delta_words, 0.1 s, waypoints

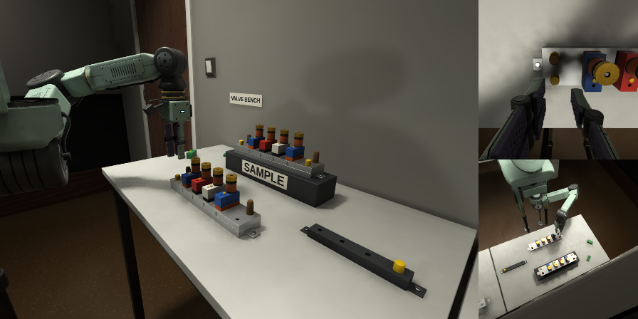R -180 201 675, 0 100 0, 65 0 -76, 30. Base. Camera 1175, 0 32 95, 100 -1 0

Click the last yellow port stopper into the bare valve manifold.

R right 40 up 30 near 30 tipaway 0 B500500500
